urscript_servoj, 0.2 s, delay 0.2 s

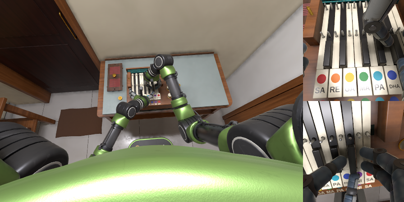R joints -17 10 97 34 -97 115, 487 -46 147, -6 -9 -99, 1 -100 9, 19, tips 0 -19 145, 12 17 147, -12 18 147. L joints -30 -22 115 27 -43 82, 452 29 147, 76 -1 -65, -10 -99 -10, 126, tips 0 75 145, 12 -74 146, -12 -74 146. Torso joints 718. Base. Camera 87 -4 918, 36 -3 -93, -8 -100 0
servoj([-0.2894, 0.1659, 1.6897, 0.5979, -1.6902, 2.0020]) # right
rq_move(217) # right
set_thumb([0.000, -0.019, 0.145]) # right
set_index([0.012, 0.017, 0.147]) # right
set_middle([-0.012, 0.018, 0.147]) # right
servoj([-0.5178, -0.3775, 2.0097, 0.4636, -0.7527, 1.4234]) # left
rq_move(0) # left
set_thumb([0.000, 0.075, 0.145]) # left
set_index([0.012, -0.074, 0.146]) # left
set_middle([-0.012, -0.074, 0.146]) # left
set_torso([0.718])
set_base([0.000, 0.000, 0.0000])

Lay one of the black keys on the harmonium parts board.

servoj([-0.2890, 0.1631, 1.6573, 0.5959, -1.6603, 1.9816]) # right
rq_move(216) # right
set_thumb([0.000, -0.019, 0.146]) # right
set_index([0.012, 0.018, 0.147]) # right
set_middle([-0.012, 0.017, 0.147]) # right
servoj([-0.5197, -0.3728, 2.0099, 0.4484, -0.7465, 1.4416]) # left
set_thumb([0.000, 0.072, 0.147]) # left
set_base([0.000, 0.000, 0.0003])
